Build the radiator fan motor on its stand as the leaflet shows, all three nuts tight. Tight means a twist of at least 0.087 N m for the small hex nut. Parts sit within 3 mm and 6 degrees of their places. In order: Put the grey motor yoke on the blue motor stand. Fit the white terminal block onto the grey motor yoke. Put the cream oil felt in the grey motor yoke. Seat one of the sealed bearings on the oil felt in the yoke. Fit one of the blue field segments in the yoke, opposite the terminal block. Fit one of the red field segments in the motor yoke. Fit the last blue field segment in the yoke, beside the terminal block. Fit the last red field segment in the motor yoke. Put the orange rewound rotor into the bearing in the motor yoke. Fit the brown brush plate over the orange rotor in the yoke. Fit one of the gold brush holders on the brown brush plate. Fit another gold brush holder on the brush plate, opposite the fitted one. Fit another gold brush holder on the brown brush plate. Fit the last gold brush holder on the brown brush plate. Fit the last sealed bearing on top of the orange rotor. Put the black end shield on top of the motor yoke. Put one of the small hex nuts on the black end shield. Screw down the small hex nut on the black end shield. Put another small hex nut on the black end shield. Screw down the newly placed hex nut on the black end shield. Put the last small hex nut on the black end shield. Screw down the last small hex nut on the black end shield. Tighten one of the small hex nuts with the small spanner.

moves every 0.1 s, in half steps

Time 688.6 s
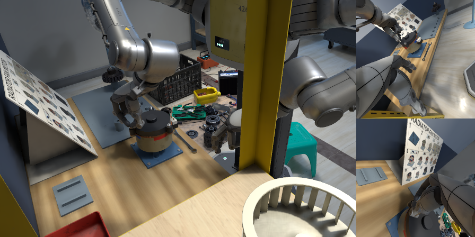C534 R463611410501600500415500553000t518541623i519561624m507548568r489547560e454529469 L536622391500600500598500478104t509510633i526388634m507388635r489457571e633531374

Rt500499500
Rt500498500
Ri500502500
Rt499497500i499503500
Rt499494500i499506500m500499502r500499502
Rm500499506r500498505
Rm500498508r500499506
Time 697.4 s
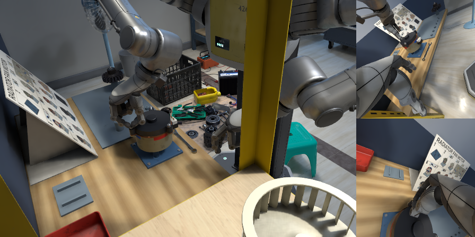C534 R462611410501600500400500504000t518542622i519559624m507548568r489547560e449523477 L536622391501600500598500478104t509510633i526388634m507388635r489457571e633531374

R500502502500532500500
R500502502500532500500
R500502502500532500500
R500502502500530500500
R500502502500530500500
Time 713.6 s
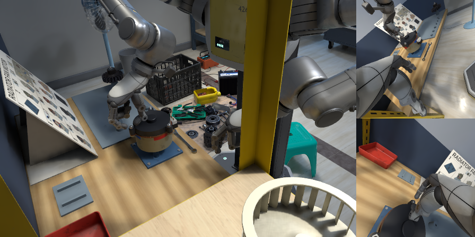C534 R462611410500600501409500458007t517534622i519567624m507547580r489544571e443521485 L536622391500600500598500478104t509510633i526388634m507388635r489457571e634531374

R499498502500464498500
R501498504500466498500
R501498504498466500500
R501500504498466500500
R499500502500466498500
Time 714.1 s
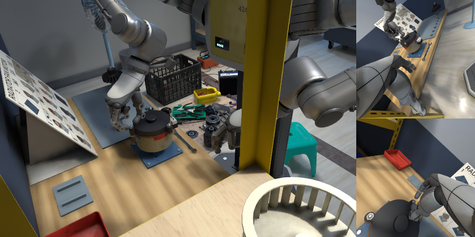C534 R463611410499600501428500430007t517534622i519567624m507547580r489544571e437522493 L536622391500600500598500478104t509510633i526388634m507388635r489457571e634531374

R499500502500466498500
R499500502500466498500e484506525
R499498502500468498500
R500498502498468500500
R500500502498468500500
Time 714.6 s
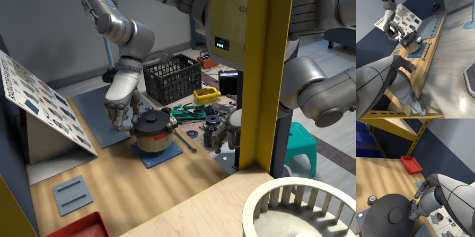C534 R463612409499600501454501411007t517534622i519567624m507547580r489544571e433523500 L536622391500600500598500478104t509510633i526388634m507388635r489457571e634531374

R499500502500468498500
R499498502500470498500
R499498504500472498500
R501498504500472498500
R500498502498472500500
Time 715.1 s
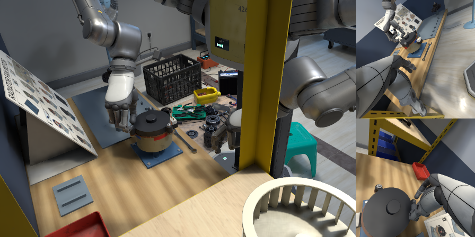C534 R463612409499600501482501402007t517534622i519567624m507547580r489544571e428527505 L536622391500600500598500478104t509510633i526388634m507388635r489457571e634531374

R500498502498472500500
R500500502500480498500
hold
hold
hold
Rt501504500i500496500
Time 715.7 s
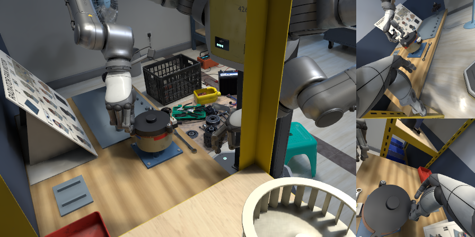C534 R463612409499600501496501400007t517534622i519567624m507547580r489544571e426530507 L536622391500600500598500478104t509510633i526388634m507388635r489457571e634531374

Rt501505500i500495500
Rt501505500
Rt501505500i501495500
Rt501505500i501495500
Rt501505500i500497500
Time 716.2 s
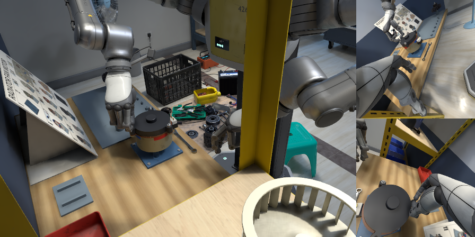C534 R463612409500600501496501400000t518540623i519561624m507547580r489544571e426530507 L536622391501600500598500478104t509510633i526388634m507388635r489457571e634531374

Rt500502499i500498498
Rt501506498i501495497m500500497r500500498
Ri501494497r500500497
Rt500503499i500496499m500500496r500500497
Rm500500497r500500497
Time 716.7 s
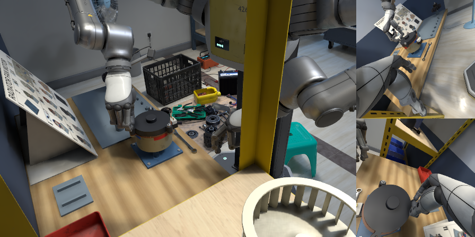C534 R463612409500600501496501400000t518541623i519560624m507547577r489544568e426530507 L536622391501600500598500478104t509510633i526388634m507388635r489457571e634531374

Rm500500497r500500497
Rm500500497r500501498
hold
hold
R501500504500510500500
R501500504500522500500
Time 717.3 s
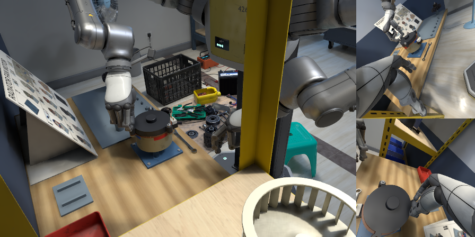C534 R463612409500600501493501400000t518541623i519560624m507547573r489545566e427529507 L535622391501600500598500478104t509510633i526388634m507388635r489457571e634531374

R501498504500528500500
R501498504500528500500e517478479
R501498504500530502500t500504498i501496497r500500499e517480477
R501498504500530502500t500505498i501495497m500500499r500500498e516486475
R501498504500530500500t500505498m500500498r500501498
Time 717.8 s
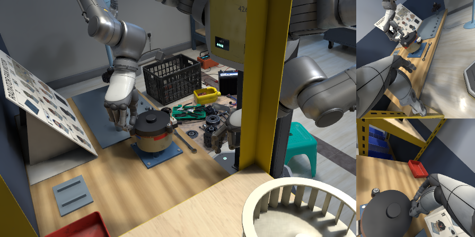C534 R463612409500600501466501406000t518541622i519561624m507547573r489545565e431524502 L536622391501600500598500478104t509510633i526388634m507388635r489457571e634531374

R501498504500532500500t500505499m500501497r500501498
R501498504500532502500t500504499i501495498m500500499
R501498504500534502500t500505498
R501498504500534500500t500504498
R503500503500534500500t501505498
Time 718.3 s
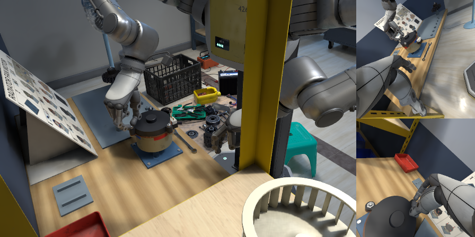C534 R462612409500600501438501421000t518542623i519561624m507547571r489546563e435522496 L536622391501600500598500478104t509510633i526388634m507388635r489457571e634531374

R503500503500534500500i501494497m500500499
R503500503500534502500t501506498m500501499r500500499
R500500502500534502500i501493497m500501498
R500498502500534500500m500501498r500501498
R500500502500534500500
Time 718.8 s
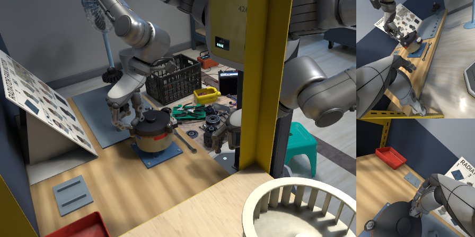C534 R462612410500600500416500446000t518541623i519560624m507548569r489546562e440521489 L536622391501600500598500478104t509510633i526388634m507388635r489457571e634531374

R500500502502534500500m500500499
R500500502502536500500
R500500502500536500500
R500500502500534500500e524504471
R500500502500534500500t501507497
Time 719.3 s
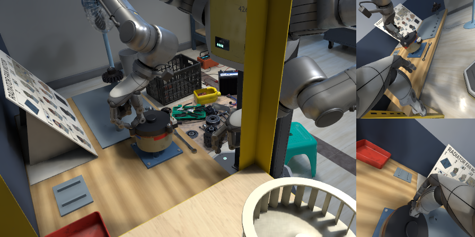C534 R462612410501600501403501476000t518541623i519559624m507548568r489547561e446521481 L536622391501600500598500478104t509510633i526388634m507388635r489457571e634532374

R502500501500534500500t501507497
R502500501500534500500t501507497
R500500502500534500500t501507497
R500500502500532500500
R500500502500532500500
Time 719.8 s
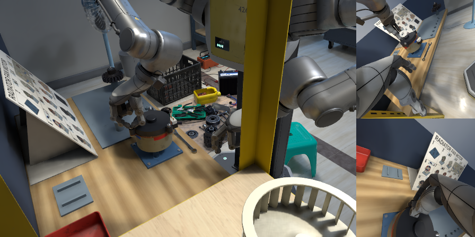C534 R462612410501600500400500509000t518541623i519559624m507548568r489547561e450524476 L536622391501600500598500478104t509510633i526388634m507388635r489457571e634532374

R500500502500532500500
R502500501500532500500
R500500502500530500500
R500500502500528500500
R500500502500528500500
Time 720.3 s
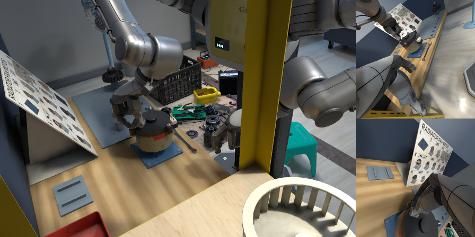C534 R463612410500600500407500538000t518542623i519559624m507548568r489547561e453527471 L536622391501600500598500478104t509510633i526388634m507388635r489457571e634532374

R500500502500528498500
R499500502500526498500
R499500502500514500500
hold
hold
